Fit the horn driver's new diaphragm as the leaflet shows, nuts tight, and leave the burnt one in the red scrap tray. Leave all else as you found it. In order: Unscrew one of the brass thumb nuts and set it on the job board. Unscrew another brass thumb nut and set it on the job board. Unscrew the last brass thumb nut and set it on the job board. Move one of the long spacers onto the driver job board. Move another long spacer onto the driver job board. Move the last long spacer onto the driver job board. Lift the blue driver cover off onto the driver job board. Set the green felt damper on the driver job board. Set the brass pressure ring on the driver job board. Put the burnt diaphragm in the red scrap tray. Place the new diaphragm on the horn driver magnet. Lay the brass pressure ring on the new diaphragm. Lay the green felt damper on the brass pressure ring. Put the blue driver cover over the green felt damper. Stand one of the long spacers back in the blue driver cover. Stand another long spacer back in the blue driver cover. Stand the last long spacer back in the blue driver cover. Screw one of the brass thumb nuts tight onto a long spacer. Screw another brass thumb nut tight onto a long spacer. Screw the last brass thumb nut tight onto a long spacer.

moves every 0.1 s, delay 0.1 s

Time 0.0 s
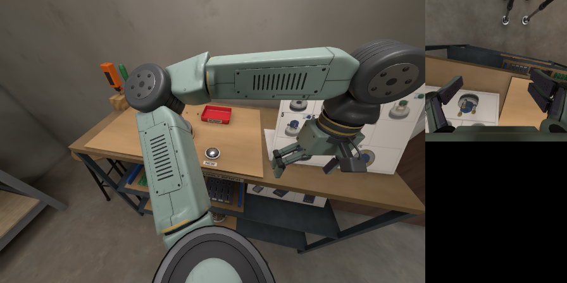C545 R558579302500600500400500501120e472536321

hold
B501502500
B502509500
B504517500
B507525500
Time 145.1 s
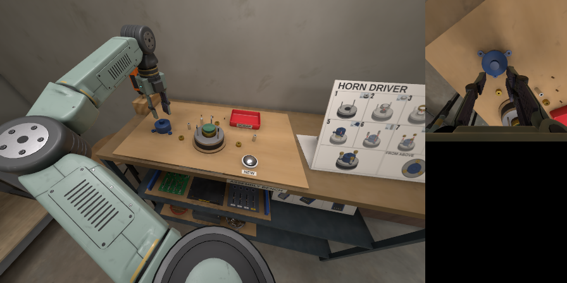C545 R450579374500600500568500573041e430545290

R538484486500504500500
R546488483500504500506
R550492482499504500500
R552495481499505500506
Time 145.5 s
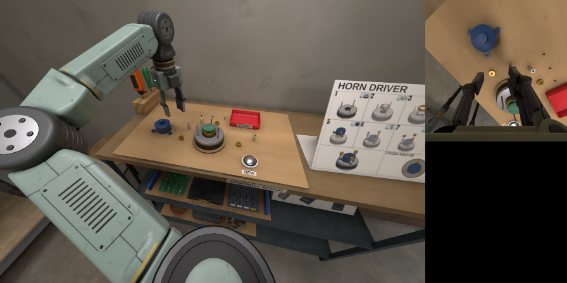C545 R469574367499600500572500569050e432541290

R552497480500505499500
R550499481500504499504
R545500484499504499500
R536502488e508498510
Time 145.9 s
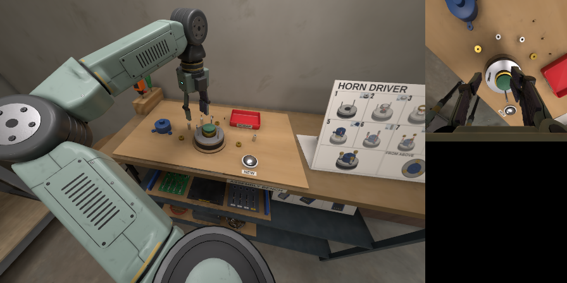C545 R490573359499600500577500564058e436537292

R523504492e505500507
R512506496e501502503
R505504499e500503502
hold
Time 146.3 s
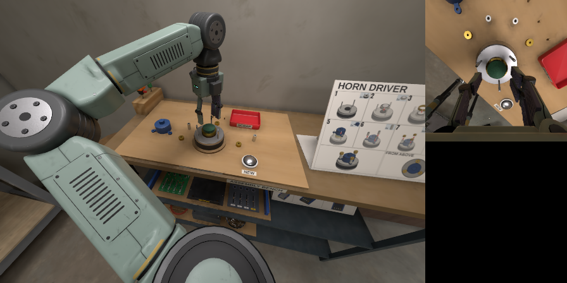C545 R497575357500600500577500564058e437537294

R500500500500501500500
hold
hold
R500510501500499500500
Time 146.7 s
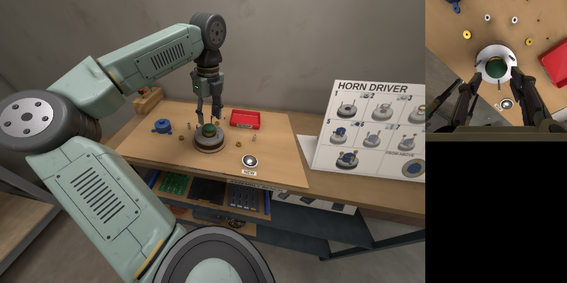C545 R497575357500600500577500563058e437537294

R500519501500499499500
R499521500
R499518500
R500512500
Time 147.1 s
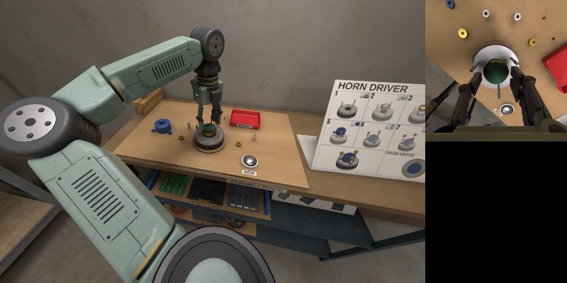C545 R497583357500600500577500564058e435541295

R500507501
R500504500
hold
hold
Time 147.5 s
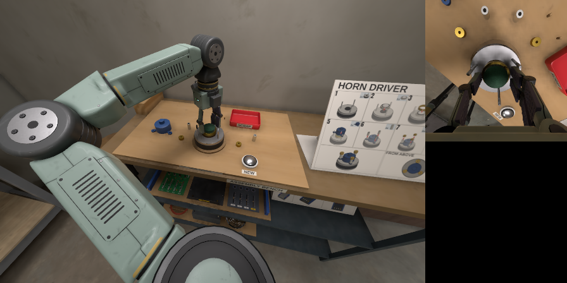C545 R497585357501600500577500564058e435542295

R500499500500500500485
hold
hold
hold
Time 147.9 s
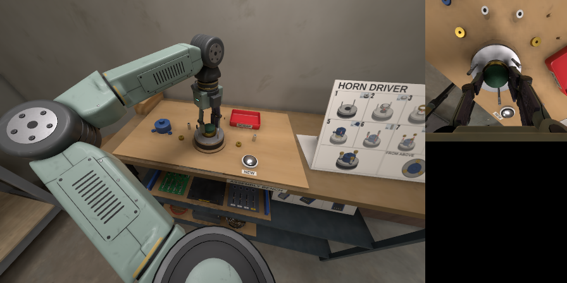C545 R497585357501600500577500564047e435542295

hold
hold
R499500500500500500493
R499500500500500500504
R500500500
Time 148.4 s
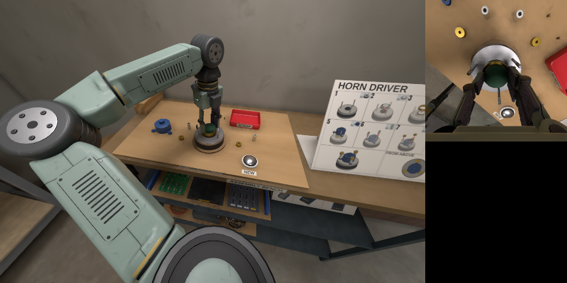C545 R497585357501600500577500564047e434542295

hold
hold
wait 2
R500489500
R500477500
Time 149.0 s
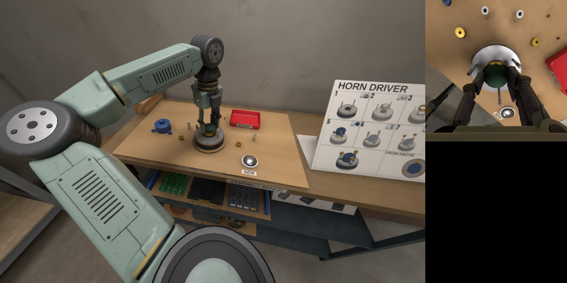C545 R497584357501600500577500564047e435542295

R500473500
R496475498
R484482490
R471488481
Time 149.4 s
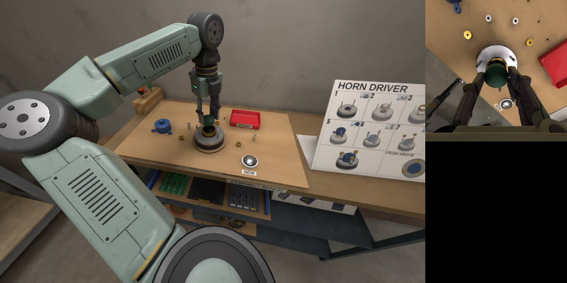C545 R494573355500600500577500564047e435537291

R462494476
R459499474
R464505477e479513471
R472511483
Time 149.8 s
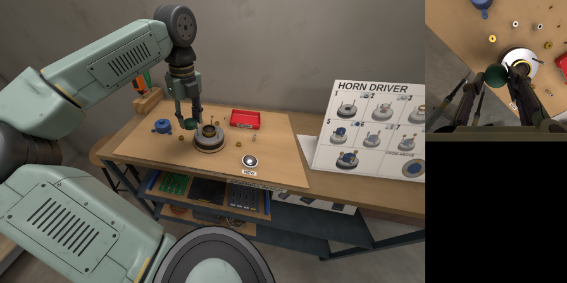C545 R478572345501600501577499564047e425541277

R478522487
R483533489500500501500
R488542493
R493546496
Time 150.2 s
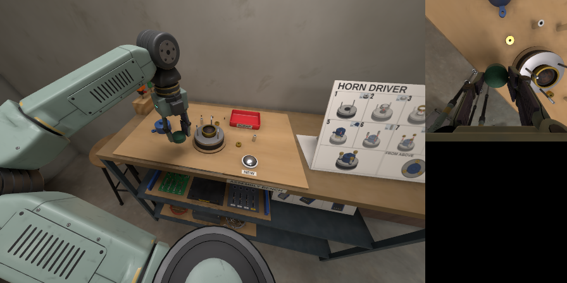C545 R470585340500600501577500564047e419549269

R496539498
R498526499
R500517499
R500510500
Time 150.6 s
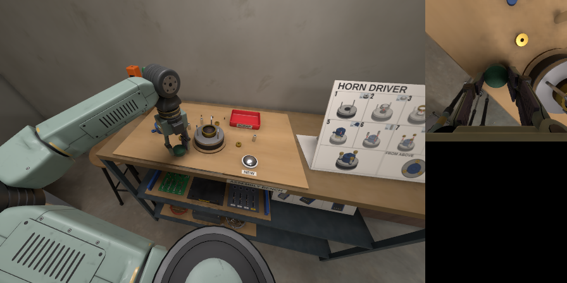C545 R469599340500600500577500564047e417556268

R500504500
R500501500500500500515
R500501500500500500511
hold
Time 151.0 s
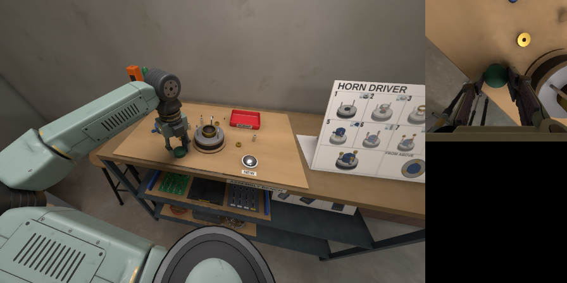C545 R469600340500600500577500564052e417556268

hold
hold
hold
R500488500
R500475501500500500503
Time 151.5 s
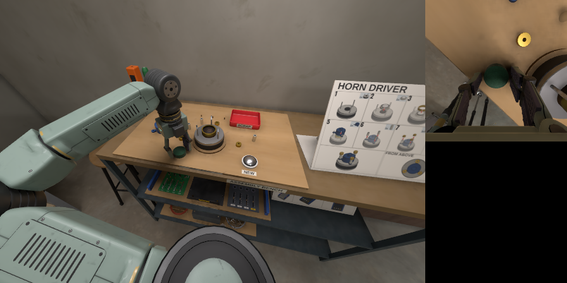C545 R469600339500600500577500564058e417555268

R503462502e507484506
R506455503500500500503
R510458506
R514465509
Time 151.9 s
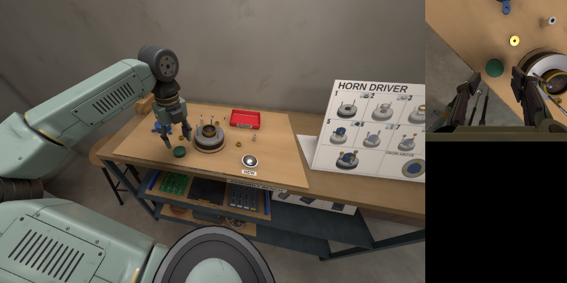C545 R471582341500600501577499564063e421546271

R518477512499501500500
R523487515499501500504
R532495520
R538499524
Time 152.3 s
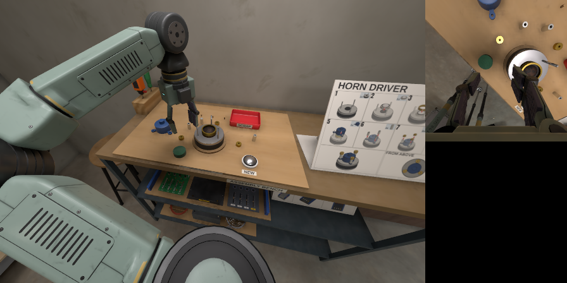C545 R480573347500600500578500563067e428540281

R538501524
R534502522
R524504515
R513506508501500500504
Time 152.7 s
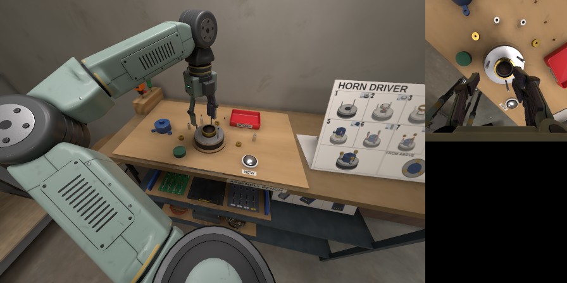C545 R495574356500600499578501563067e437537293

R505504503
hold
hold
hold
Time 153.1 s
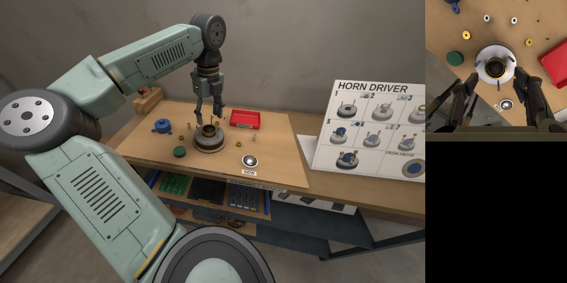C545 R497575358500600500578500563071e437537294

R499500500500500500497
hold
R500500500
hold
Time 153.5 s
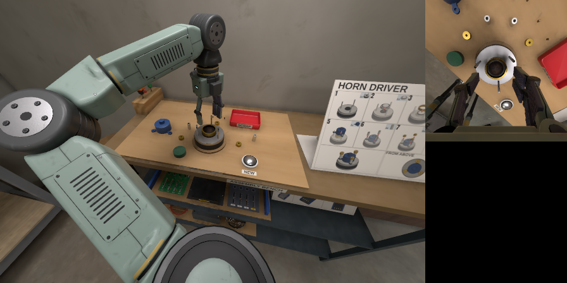C545 R497575358500600500578500563068e437537294

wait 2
R500511500
R500522500
R500526500e492515502
R500524499
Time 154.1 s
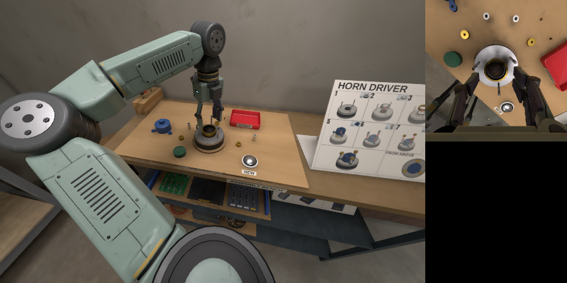C545 R497581358500600500577500563068e435541295

R500518500
R500511500
hold
R499501500
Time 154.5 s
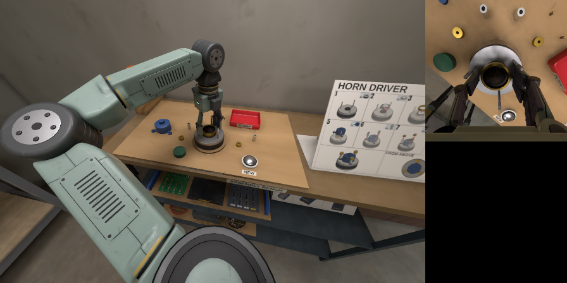C545 R497588357500600500578500563068e434543295

R499500500500501500485
R500500500
hold
hold
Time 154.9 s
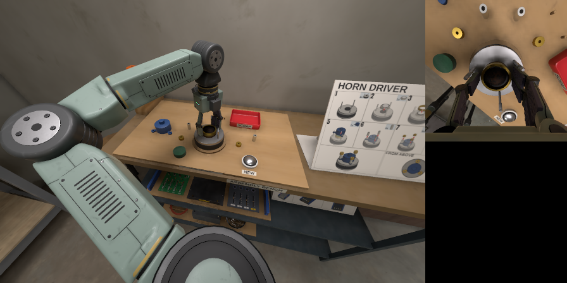C545 R497588357500600500578500562059e434544295

hold
hold
R500500500500500500492
hold
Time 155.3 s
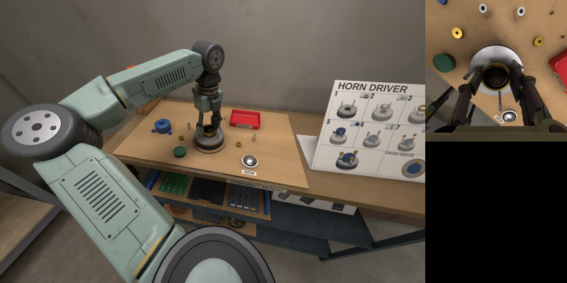C545 R497588357500600500578500562058e434544295

hold
hold
hold
hold
R500489500
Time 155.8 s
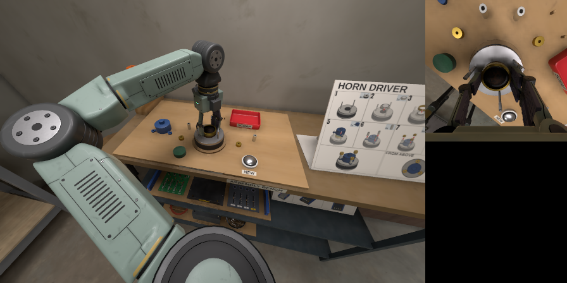C545 R497588357500600500578500562057e434544295

R500478500
R500472500
R499472503
R492478512
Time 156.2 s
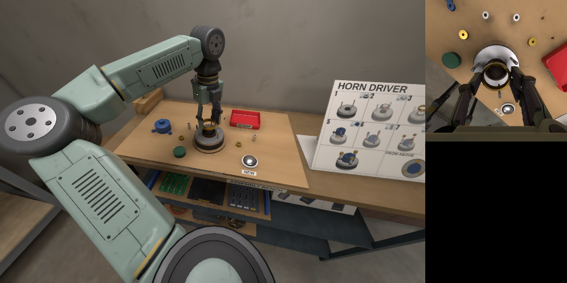C545 R497577358500600500578500562057e436539295

R484486523
R476494537
R471499545
R470504547
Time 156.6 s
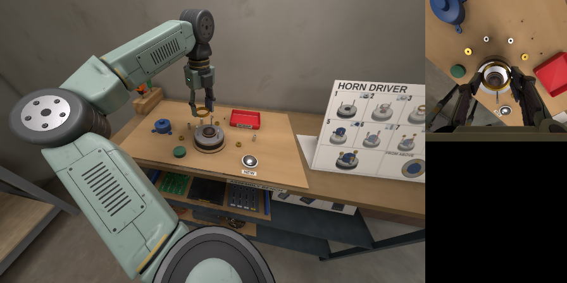C545 R487574372500600499578500562057e441539300

R470508546501500500500
R472514541
R475520537
R480525530
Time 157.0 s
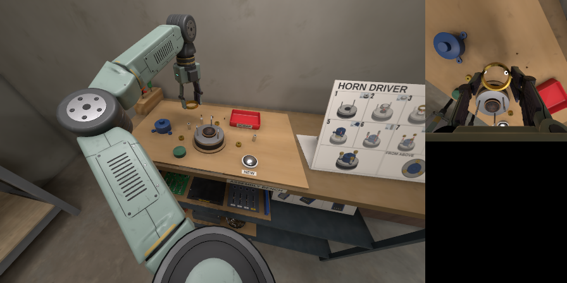C545 R475579390501600499578500562057e446544309

R484529525
R488535519
R491538514
R496533508
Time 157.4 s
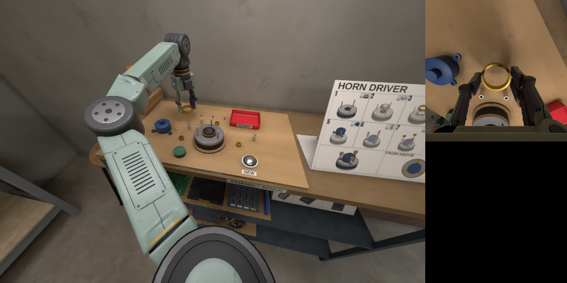C545 R470593399501600499578500562057e447552314

R498526503
R500517501
R500509501
R500504500
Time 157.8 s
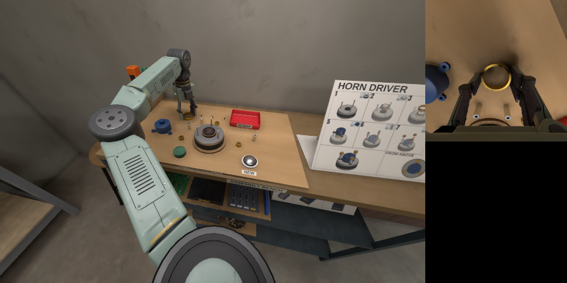C545 R469602400500600500578500562057e446556314

R500501500500499500515
R500501500500499500511
hold
hold
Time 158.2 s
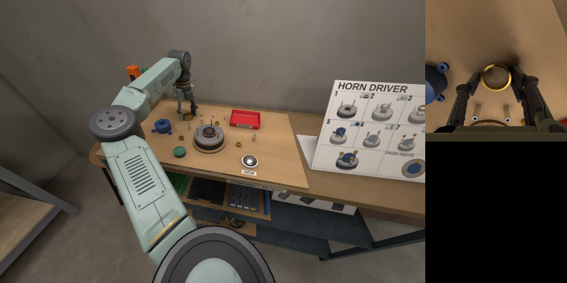C545 R469602400500600500578500563067e446556314

hold
hold
R500488499
R500475499
R503465496
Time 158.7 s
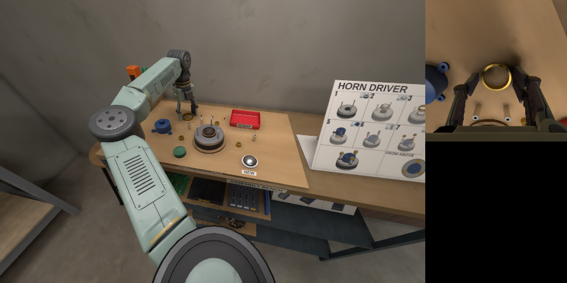C545 R469599400500600500578500563069e447553314

R506462491
R510463485
R513468480
R517475475
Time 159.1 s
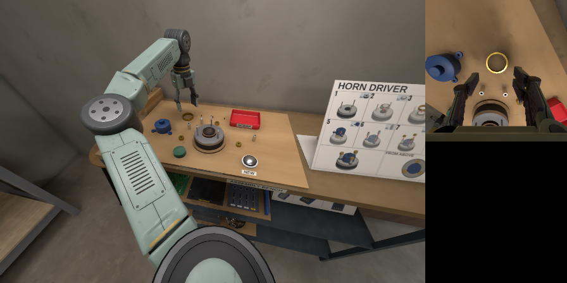C545 R473583395500600500578500563069e447545311

R520480470
R523485465
R527489460e486494482
R530494456
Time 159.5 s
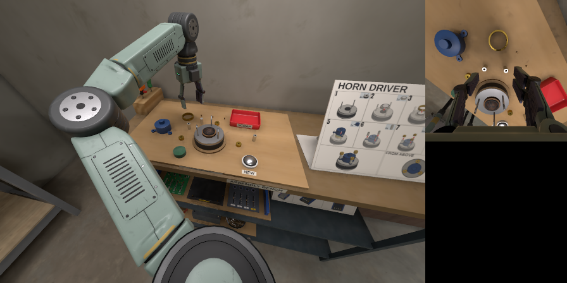C545 R482575381500600501578500563069e442540303

R530497455
R527499458
R522501466
R515505478
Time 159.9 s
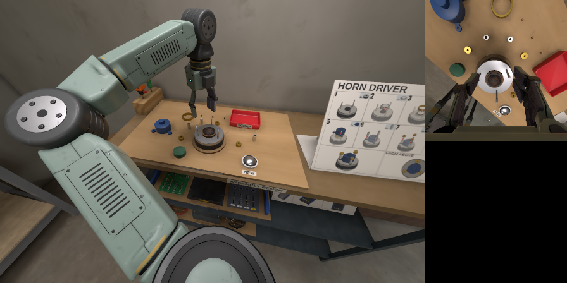C545 R494573362500600501578500563069e438538296

R508507488
R503505495
hold
hold
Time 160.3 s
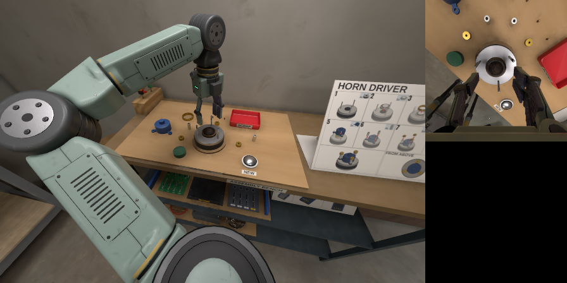C545 R497575357500600500578500563069e437538295

hold
hold
R501513500500499500500
R501526500
R500531500
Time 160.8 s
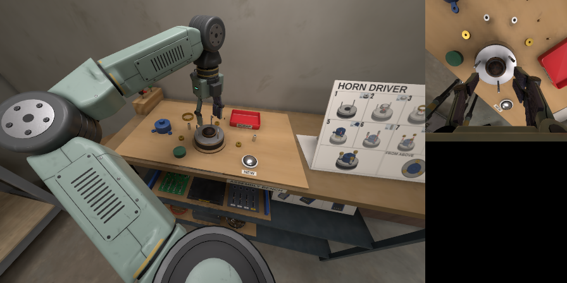C545 R498577358500600500577500564069e436539295

R500529499
R499522499
R500511500
R500505500
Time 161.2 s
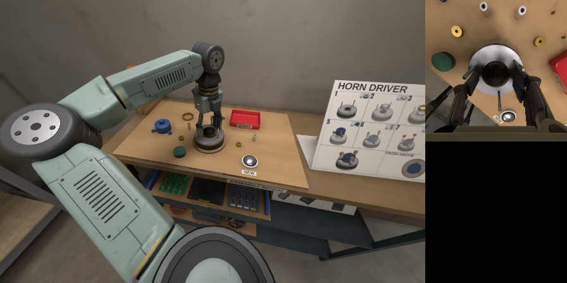C545 R497590357500600500577500564069e434544295

hold
hold
R500500500500500500484
hold
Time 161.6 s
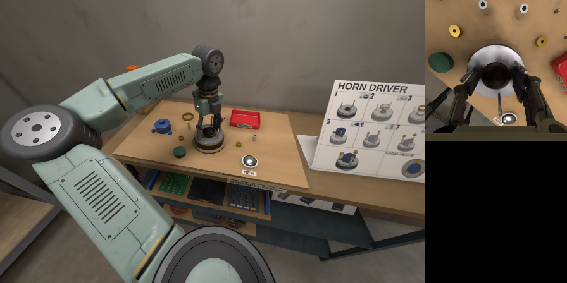C545 R497591357500600500577500564068e434544295

hold
hold
hold
hold
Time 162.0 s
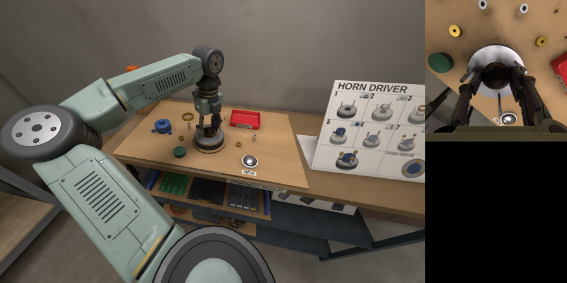C545 R497591357500600500577500564057e434544295

R500500500500500500494
hold
hold
hold
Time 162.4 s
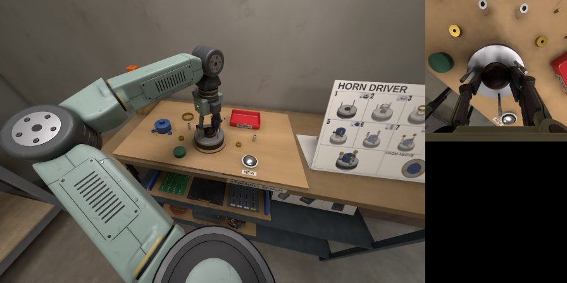C545 R498591357500600500577500564056e434544295

hold
R500488500
R500477500
R501470499
R502470500
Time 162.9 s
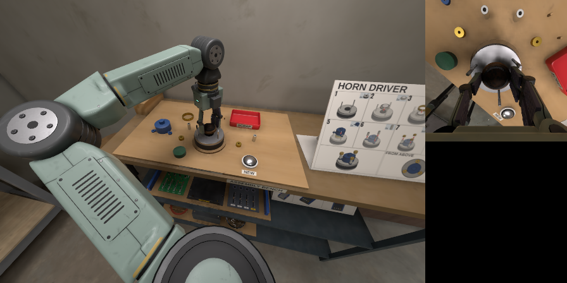C545 R498582357500600500577500564056e435540294

R507475506500501500500
R515482512500505500500
R528490523500513500500
R539496532500521501500
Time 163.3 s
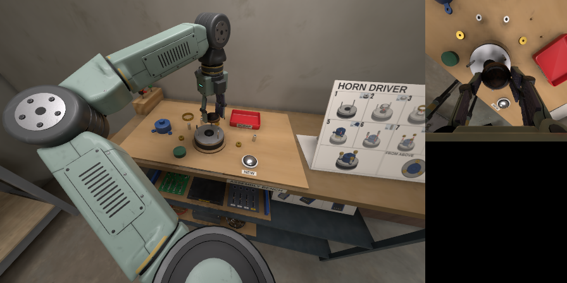C545 R504574363501600500583500556056e443537301

R545501537501525501500
R547504538501527500500
R545507536501527500500
R545511536501527500500
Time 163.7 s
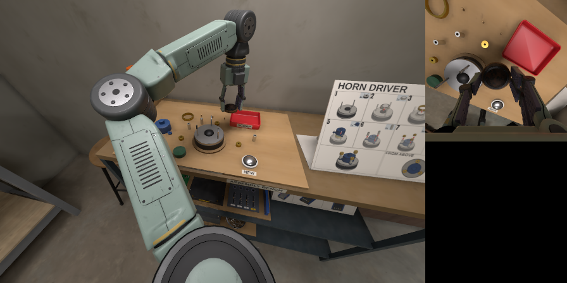C545 R524575379500600499598501520056e463540319

R539517531502525500500
R532523526502522499500
R523528520501518499500
R515529513501513500500
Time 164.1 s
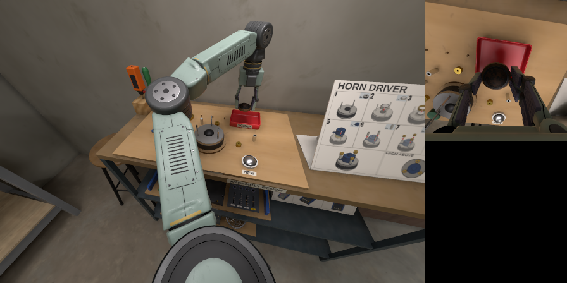C545 R538584390500600499599500487056e478546328

R508525507501508500500
R503518503
R500509501
hold
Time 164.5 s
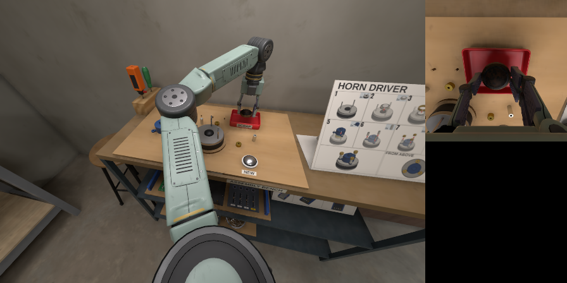C545 R540592392500600500598500480056e479550329

hold
hold
R501508500
R502516500
R501518501
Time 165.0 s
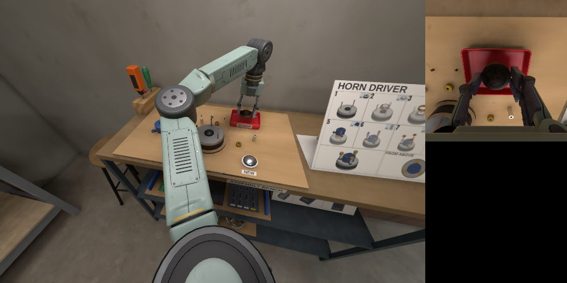C545 R541593392500600500598500480056e478551330

R500515501
R500511500500500499500
R501507500
R500503500
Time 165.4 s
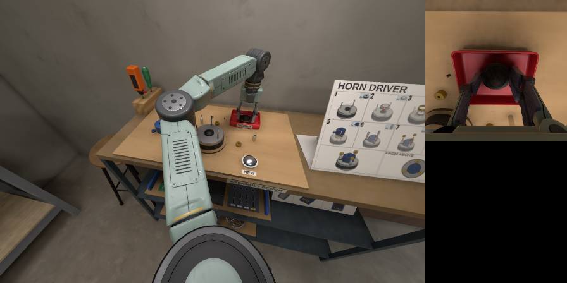C545 R541600393500600500598500480056e477555330

R500501500500501500515
R500500500500500500512
R500500500500500500500
hold
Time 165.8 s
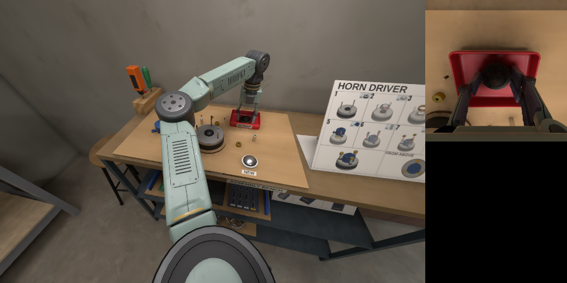C545 R541601393500600500598500480064e477555330

hold
hold
R500490500
R500480499
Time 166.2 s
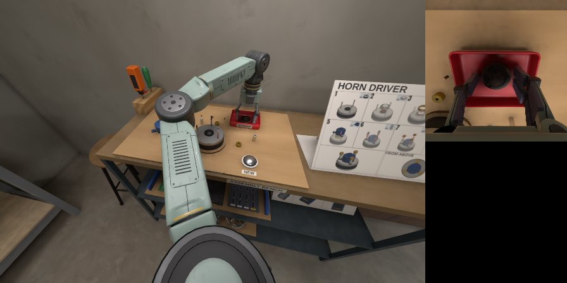C545 R541601393500600500598500480069e477554330

R499479495500499500500e501493498
R499485488500497500500
R497489472500491500500
R495491456500484501500
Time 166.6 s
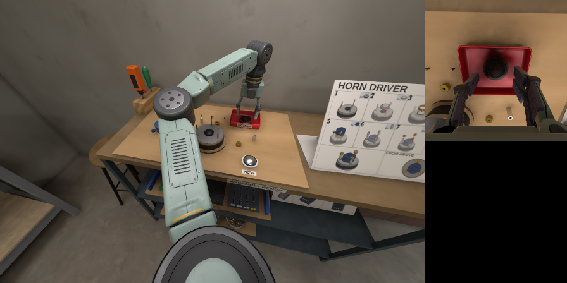C545 R541593390501600500598499482069e476551329

R494494446500477500500
R494498443499474500500
R494499440499472500500
R495500440498472500500
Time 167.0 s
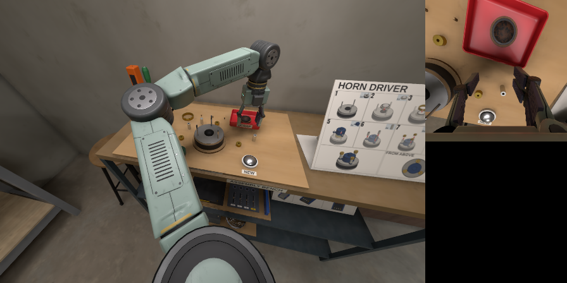C545 R538590365500600501598500518069e459544319

R495501440498472500500e476492481
R495501443498474500500e479502487
R494502450498479500500e482502488
R495504459499484500500e486498488
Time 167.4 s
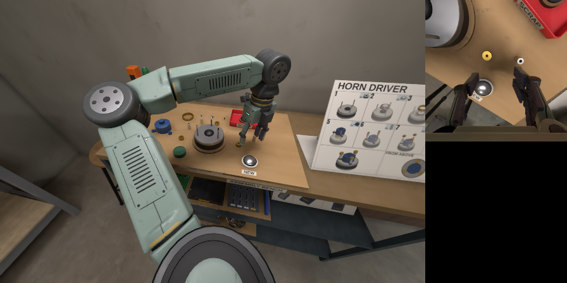C545 R536591340500600501584500555069e450542311

R497506473499491500500e492497492
R499506485
R500504493
hold
